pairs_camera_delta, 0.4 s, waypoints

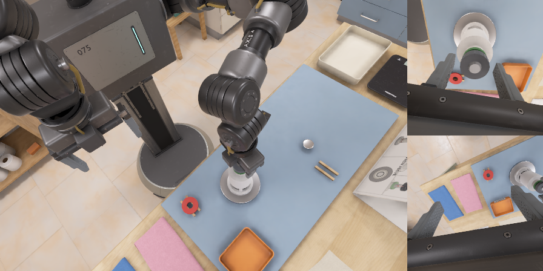R -185 25 477, 12 45 88, 81 -56 17, 110. L 100 76 652, 13 45 88, 56 70 -44, 63. Base. Camera 840, -12 -45 -88

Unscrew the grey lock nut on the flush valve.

L: position x=+0 y=-1 z=+0 rotation rx=+0.1 ry=+0.3 rz=+0.5 grip=-11 | base forward=+0 left=+0 turn_left=+0.0
